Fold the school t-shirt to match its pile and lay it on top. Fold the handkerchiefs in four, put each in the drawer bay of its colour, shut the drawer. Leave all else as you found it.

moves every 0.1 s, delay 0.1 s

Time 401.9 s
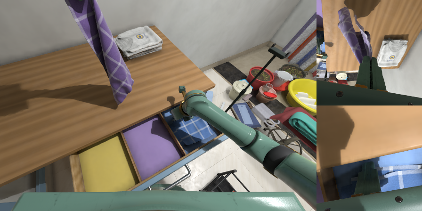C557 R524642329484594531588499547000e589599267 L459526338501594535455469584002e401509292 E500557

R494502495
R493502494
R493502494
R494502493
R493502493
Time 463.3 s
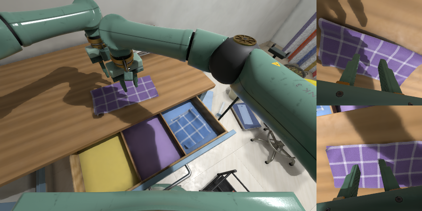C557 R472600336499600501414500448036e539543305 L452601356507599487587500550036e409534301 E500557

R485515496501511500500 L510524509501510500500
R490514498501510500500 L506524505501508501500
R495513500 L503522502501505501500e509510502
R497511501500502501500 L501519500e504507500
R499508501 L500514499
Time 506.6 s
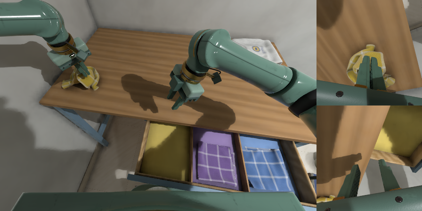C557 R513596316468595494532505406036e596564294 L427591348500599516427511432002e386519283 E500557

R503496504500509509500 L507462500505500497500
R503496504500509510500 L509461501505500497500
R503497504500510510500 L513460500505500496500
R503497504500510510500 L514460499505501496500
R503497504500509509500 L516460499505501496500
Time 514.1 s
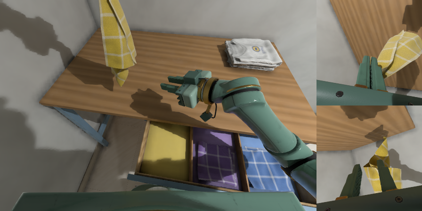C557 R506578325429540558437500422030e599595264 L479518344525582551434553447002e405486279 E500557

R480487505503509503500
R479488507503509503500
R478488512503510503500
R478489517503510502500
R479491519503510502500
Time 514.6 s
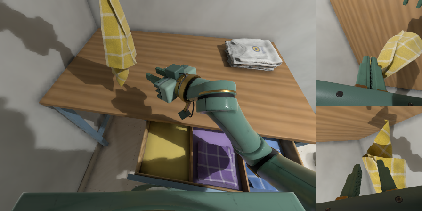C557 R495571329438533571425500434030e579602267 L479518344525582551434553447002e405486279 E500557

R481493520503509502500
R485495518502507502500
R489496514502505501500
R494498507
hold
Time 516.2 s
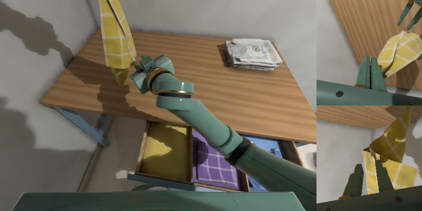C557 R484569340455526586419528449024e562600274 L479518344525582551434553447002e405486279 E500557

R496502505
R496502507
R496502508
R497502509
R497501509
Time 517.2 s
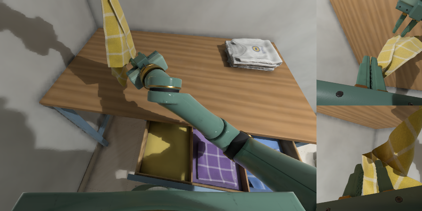C557 R481571347457524587420535451024e561598277 L479518344525582551434553447002e405486279 E500557

hold
hold
hold
hold
hold
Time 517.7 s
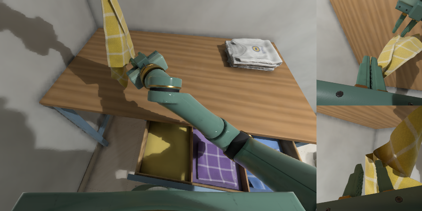C557 R481572347457524587420535451024e561598278 L479518344525582551434553447002e405486279 E500557

hold
R502498496500500500512
R504497492
R505496489
R506495488
R508495487 L500500499501501501500
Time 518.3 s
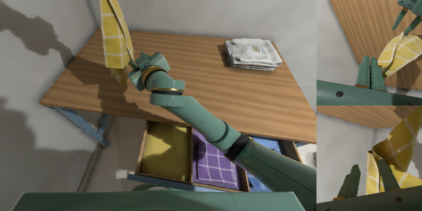C557 R483570344457524587420535451036e561599276 L479518344525582551434553447002e405486279 E500557

R509495486e506503495 L500500500501503502500
R510495485 L500500500502508505500
R511497486 L499501500503513508500
R511499487499499500500 L498501500504516509500
R511499487499499501500 L498501500503516510500
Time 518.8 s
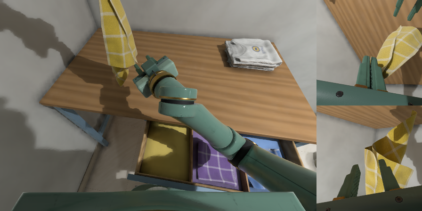C557 R488569337457525587420535451036e564601273 L478519344525583550423548459002e404487280 E500557

R512500488497497503500 L499501500503516510500
R513502489495496504500 L499501500504516510500
R514502491495495505500 L499501500504517510500
R514504491495495505500 L498501500504517510500
R515505491495496504500 L498501500503516509500
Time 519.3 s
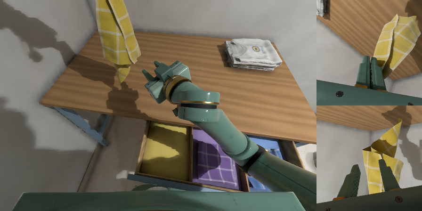C557 R495570331450527582422526443036e572603269 L478520345525584548407534488002e404490282 E500557

R516507491495496504500 L498501500503516509500
R514508492495495505500e530496491 L499500500504516509500
R514507493495495505500 L499501501504516510500
R514506493495495505500 L499501500504517510500
R513506494495496504500 L499501500503517509500
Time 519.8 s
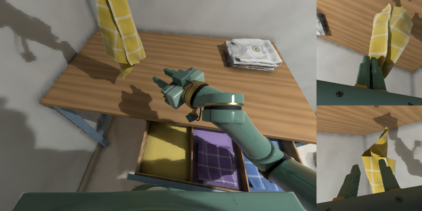C557 R503573327441530575425514435036e586601264 L477520345524585546403517519002e403493285 E500557

R512506496496496504500 L498501500503517509500
R511507497496495504500 L498501500504517509500
R510506498496495504500 L498501500504516509500
R509504499496496504500 L498501500504516509500
R507503500497497502500 L498501500503517509500
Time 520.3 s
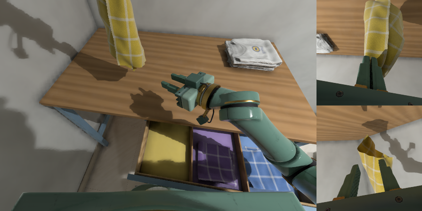C557 R509577325432531567430502428036e599597259 L476521346524586545412499548002e403496287 E500557

R506502501499497501500 L498501500503517509500
R506502502500498500500 L498501500504517509500
R506502501500498500500 L499501500504517508500
R505502500499498499500 L499501500503517508500
R504502500500497499500 L498501500503517509500
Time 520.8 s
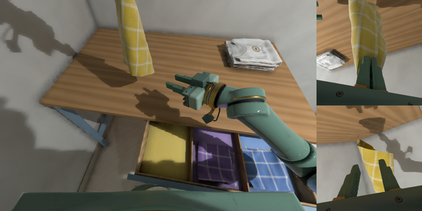C557 R512578326429532563434500425036e606593258 L475522346524587542433483573002e403499289 E500557

R505502501 L498501500504517509500
R505502501500498500500 L499500500504517508500
R504502501499498500500 L499500500503517508500
R503501501499498500500 L498501500503517508500
R503502501500498500500 L498501500504517508500
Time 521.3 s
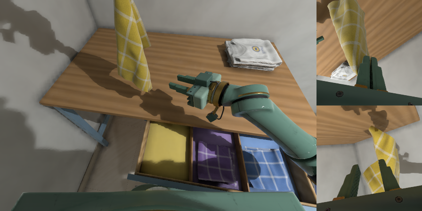C557 R514579327427533560437500423036e610590258 L474522347523589540463470588002e404502291 E500557

R503502500500498500500 L498501500504517508500
R503502500500498499500 L499501500503517508500
R503501501500498499500 L499501500503517508500
R503501501500498500500 L498501500503517508500
R502500501500498500500 L497500500504518507500
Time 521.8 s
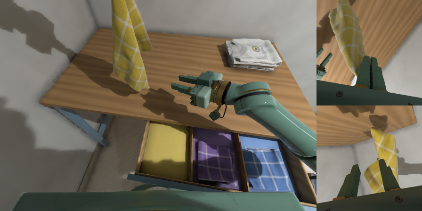C557 R516581327425533557439500420036e613587258 L473523347523589538497461592002e404505292 E500557

R502501500500498500500 L498501500504518507500
R502501500 L498501500503517508500
R503501500500499500500 L499501500503517508500
R502500500500498499500 L499500500504517507500
R501500500 L498501500504518507500
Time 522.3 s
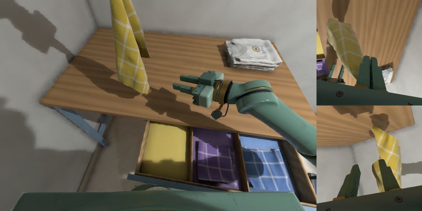C557 R517581328423533555442500419036e615585258 L472524347522590537532458585002e405508294 E500557

R501500500499498500500 L497501500503518507500
R501500500 L498501500503517507500
R501500501500499500500 L499501500503517507500
R501501501500499500500 L499501500503518507500
R501500500500499500500 L498501500503518507500
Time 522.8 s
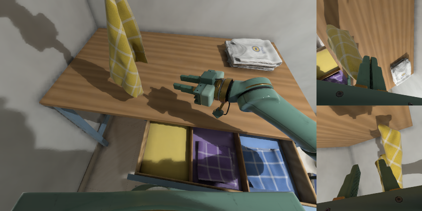C557 R518582328422534553444500417036e617583259 L472524347522591535563459566002e405511296 E500557

R500500500500499500500 L498501500504518507500
L499500500504518507500
R500500500500499499500 L499500500503517507500
L499501500503517506500
R500500500500499500500 L498501500503516506500
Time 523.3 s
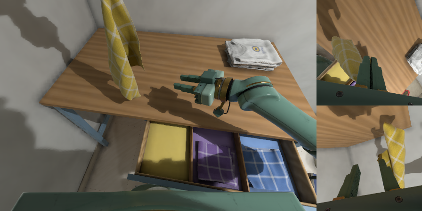C557 R518582329421535551445500416036e617582259 L471525348522592533585466539002e407513297 E500557

L498500500503515505500
L498501500502513505500
L499501500502511504500
L499500499502510503500
L499500499502508503500
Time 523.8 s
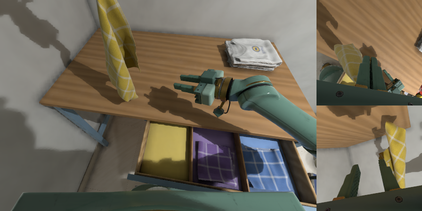C557 R518582329421535551446500416036e618581259 L470526348522592531595472515002e408516298 E500557

hold
hold
hold
hold
hold
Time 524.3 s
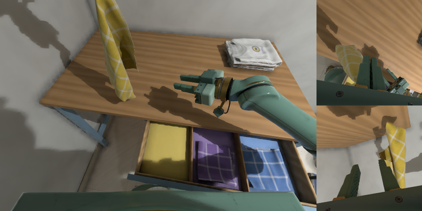C557 R518582329421535551446500416036e618581259 L470526348521592531596474510002e408516298 E500557

hold
hold
hold
hold
hold
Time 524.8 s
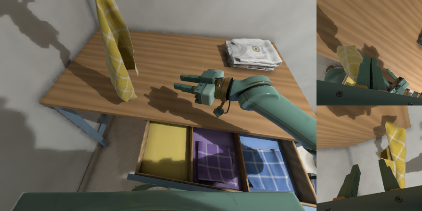C557 R518582329421535551446500416036e618581259 L470526348521592531596474510002e408516298 E500557

hold
hold
hold
hold
hold
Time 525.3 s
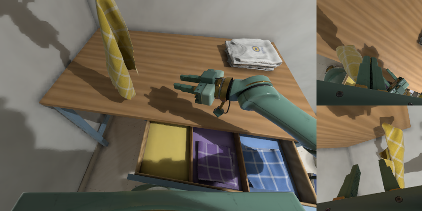C557 R518582329421535551446500416036e618581259 L470526348521592531596474510002e408516298 E500557

hold
hold
hold
hold
hold
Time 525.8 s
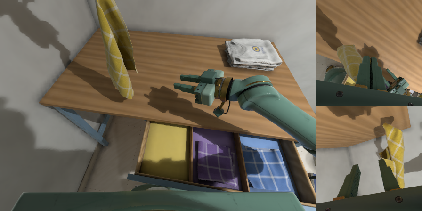C557 R518582329421535551446500416036e618581259 L470526348521592531596474510002e408516298 E500557

hold
hold
hold
hold
hold
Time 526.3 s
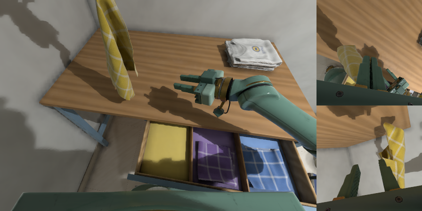C557 R518582329421535551446500416036e618581259 L470526348521592531596474510002e408516298 E500557

hold
hold
hold
hold
hold
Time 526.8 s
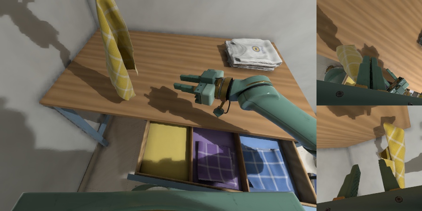C557 R518582329421535551446500416036e618581259 L470526348521592531596474510002e408516298 E500557

hold
R496498498500501500494
R492496497500502500500
R487494495500504501500
R484493494501505501500
R481491494501506501500
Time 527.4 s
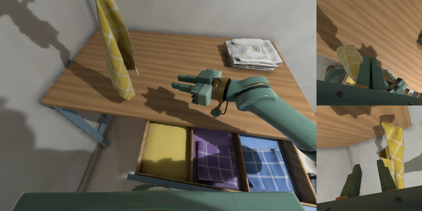C557 R515581328422534553444500417030e614584260 L470526348521592531596474510002e408516298 E500557

R479491494501507501500
R478491494501507501500
R476491494501507501500
R475492495501508501500
R474492497502508502500
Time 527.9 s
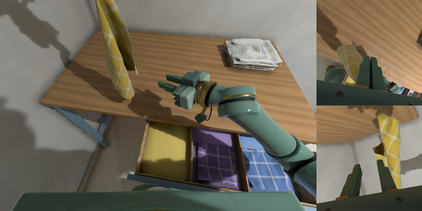C557 R503576325429532562434500425030e598596263 L470526348521592531596474510002e408516298 E500557

R474492500502507502500
R473493503502507502500
R476494505502508501500
R479496506502507501500
R483498508501504501500
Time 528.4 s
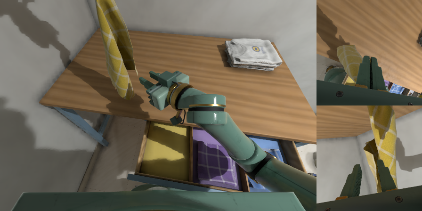C557 R490573326437527573424500435030e575605264 L470526348521592531596474510002e408516298 E500557

R487500510
R489501511
R490503511
R492504511
R494504510
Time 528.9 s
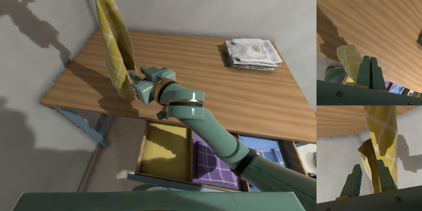C557 R482573331440526575422500438030e566604266 L470526348521592531596474510002e408516298 E500557

R496503508
R497503506
hold
R500500501
hold
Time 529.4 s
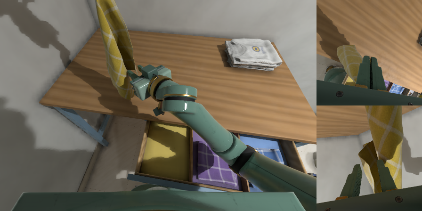C557 R480575335440526575422500438030e565604268 L470526348522592531596474510002e408516298 E500557

hold
R500499499500500500470
hold
hold
hold
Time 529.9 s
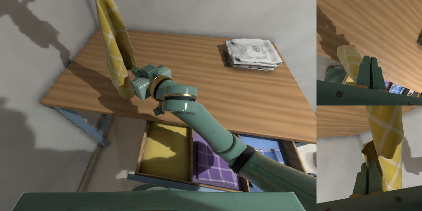C557 R480575335440526575422500438002e565604268 L470526348522592531596474510002e408516298 E500557

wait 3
R500500500
hold
R504498498499500499500 L502499499499499500500
R510496496498499497500 L504498498499497499500
R516494495498498494500 L506498497499495499500
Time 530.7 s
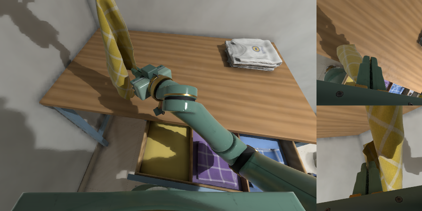C557 R481575335440527575422500437002e566603268 L470526348521593531596474511002e408516298 E500557

R521494494497498492500 L507498496498494499500
R525492493496497491500e516490513 L508498496498492499500
R527491493495497490500e517487516 L509498495498491499500
R529490492494496489500 L510499495497490499500
R531489491494496488500 L511499495497490498500
